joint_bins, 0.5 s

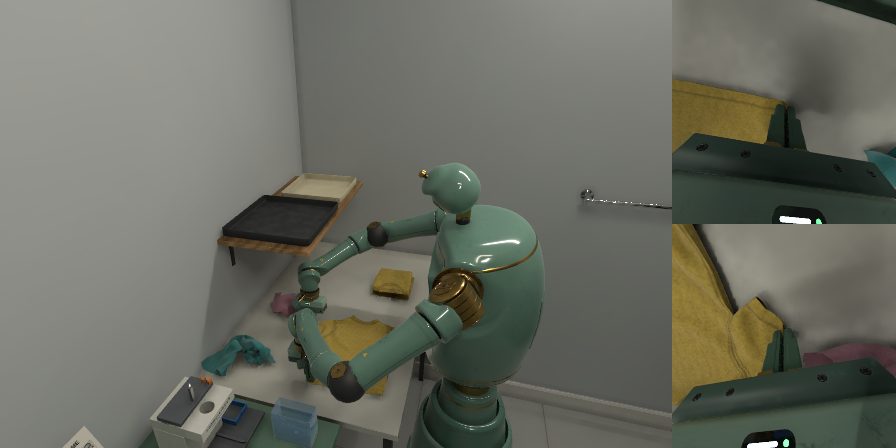R joints 81 6 -97 52 -115 81 -67, 564 -27 15, -4 13 -99, 100 0 -4, 3. L joints 63 37 -73 92 98 -105 -5, 480 199 14, -5 0 -100, 100 0 -5, 2. Torso joints 307. Base. Camera 78 1090 1010, 29 -85 -43, -95 -30 -3

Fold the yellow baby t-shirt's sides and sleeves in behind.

132 142 126 163 116 121 156 11 128 132 128 138 124 129 134 5 128 128 128 128
